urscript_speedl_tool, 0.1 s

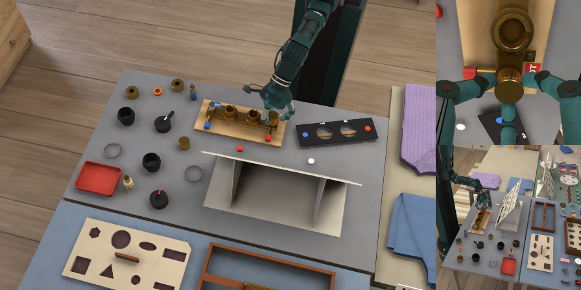R 140 1249 879, 0 100 0, 67 0 74, 37, tips 0 -25 153, 24 14 152, -24 14 152. Base. Camera 1321, -3 85 53, 100 3 0

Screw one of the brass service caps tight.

speedl(in_tool([0.000, 0.000, 0.000, 0.00, 0.00, 0.00]), a=5)
rq_move(204)
set_thumb([0.000, 0.000, 0.000])
set_index([-0.013, -0.012, 0.000])
set_middle([0.014, -0.008, 0.000])
set_base([0.000, 0.000, 0.00])
